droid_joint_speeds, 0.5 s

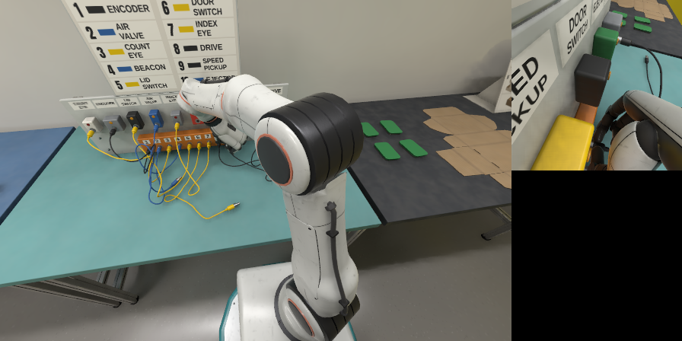R joints -27 16 94 -51 81 119, 639 180 887, 37 26 -89, -8 -95 -31, 0, tips 21 52 154, 27 79 157, 9 64 89, -14 61 79, -31 60 72. Torso joints 346. Base. Head -8 49. Camera 18 147 1410, 65 -9 -75, -14 -99 0

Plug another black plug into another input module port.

[0.01, 0.02, -0.02, 0.00, 0.00, -0.01, 1.00, -0.007, -0.002, 0.000, 0.000, 0.000, 0.000, 0.000, 0.000, 0.000, 0.000, 0.000, 0.000, 0.000, 0.000, 0.000, 0.000, 0.000, 0.000, 0.000, 0.00, 0.00]
